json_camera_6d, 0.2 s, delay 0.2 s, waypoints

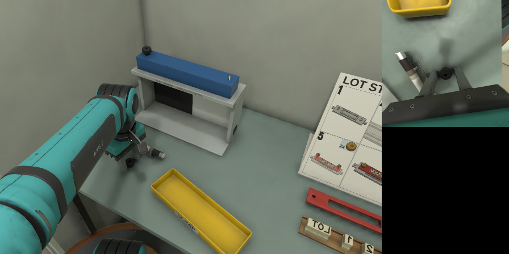R -179 103 767, -3 72 70, -57 56 -60, 42. Camera 627, 2 -72 -69
{"arm": {"position": [-0.179, 0.103, 0.767], "rotation": [0.821, 0.412, -0.395, -0.570, 0.561, -0.601], "gripper": 0.042}}

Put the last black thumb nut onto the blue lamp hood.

{"arm": {"position": [-0.179, 0.103, 0.768], "rotation": [0.814, 0.419, -0.403, -0.581, 0.555, -0.595], "gripper": 0.042}}
